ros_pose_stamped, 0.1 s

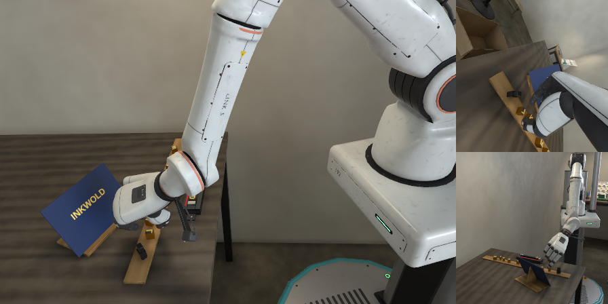R 626 -173 59, -5 -47 -88, 99 -15 3, 22, tips 22 36 176, 22 98 178, 9 62 105, -14 57 93, -30 56 85. Camera 541 451 663, -18 -81 -56, -97 25 -5
pose: {position: {x: 0.6258, y: -0.1725, z: 0.0595}, orientation: {x: 0.738, y: 0.630, z: -0.175, w: 0.168}}
gripper: {position: 0.0223}
thumb: {thumb_x: 0.0218, thumb_y: 0.0359, thumb_z: 0.1762}
index: {index_x: 0.0218, index_y: 0.0976, index_z: 0.1779}
middle: {middle_x: 0.0087, middle_y: 0.0615, middle_z: 0.1053}
ring: {ring_x: -0.0141, ring_y: 0.0567, ring_z: 0.0935}
little: {little_x: -0.0300, little_y: 0.0556, little_z: 0.0849}

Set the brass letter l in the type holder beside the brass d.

pose: {position: {x: 0.6262, y: -0.1727, z: 0.0557}, orientation: {x: 0.736, y: 0.632, z: -0.174, w: 0.168}}
thumb: {thumb_x: 0.0218, thumb_y: 0.0375, thumb_z: 0.1762}
index: {index_x: 0.0213, index_y: 0.0956, index_z: 0.1779}
middle: {middle_x: 0.0086, middle_y: 0.0617, middle_z: 0.1056}
ring: {ring_x: -0.0142, ring_y: 0.0566, ring_z: 0.0935}
little: {little_x: -0.0295, little_y: 0.0557, little_z: 0.0850}
